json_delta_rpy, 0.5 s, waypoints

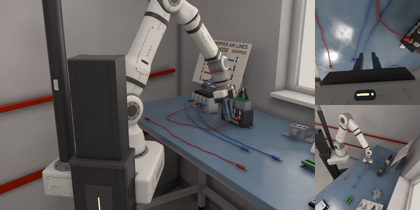R 375 -363 96, -9 -23 -97, 92 -40 1, 24. Base. Camera -984 -329 539, 94 19 -28, 19 -98 -2

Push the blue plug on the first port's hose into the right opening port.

{"arm": {"position": {"x": -112.4, "y": -54.6, "z": -26.8}, "rotation": {"roll": -0.2, "pitch": 0.8, "yaw": -23.9}}}
